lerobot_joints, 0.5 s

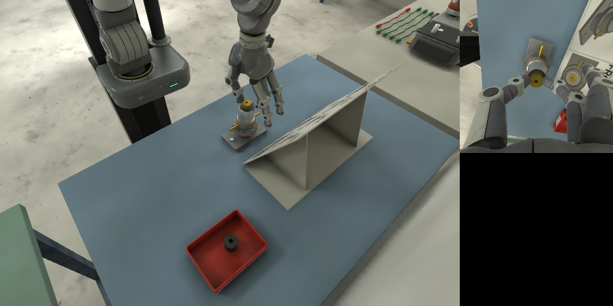R joints -6 7 21 114 -22 70 -6, 456 196 152, 0 0 -100, 96 28 0, 23, tips 0 -24 176, 30 95 176, 0 22 177, -30 94 176. Torso joints 668. Camera 878 -165 631, -49 35 -80, 57 82 1
{"j1.pos": -6.4, "j2.pos": 7.0, "j3.pos": 21.5, "j4.pos": 113.9, "j5.pos": -22.5, "j6.pos": 70.2, "j7.pos": -6.3, "grip.pos": 15, "thumb_x.pos": 0.0, "thumb_y.pos": -24.3, "thumb_z.pos": 176.0, "index_x.pos": 30.3, "index_y.pos": 94.7, "index_z.pos": 176.1, "middle_x.pos": 0.0, "middle_y.pos": 21.8, "middle_z.pos": 177.3, "ring_x.pos": -30.3, "ring_y.pos": 94.0, "ring_z.pos": 176.0, "t1.pos": 668.3}

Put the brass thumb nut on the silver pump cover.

{"j1.pos": -10.3, "j2.pos": 6.8, "j3.pos": 17.1, "j4.pos": 113.9, "j5.pos": -21.6, "j6.pos": 70.2, "j7.pos": 49.5, "grip.pos": 5, "thumb_x.pos": 0.0, "thumb_y.pos": -16.8, "thumb_z.pos": 173.4, "index_x.pos": 30.3, "index_y.pos": 94.7, "index_z.pos": 176.1, "middle_x.pos": 0.0, "middle_y.pos": 10.8, "middle_z.pos": 173.3, "ring_x.pos": -30.3, "ring_y.pos": 94.1, "ring_z.pos": 175.9, "t1.pos": 668.4}
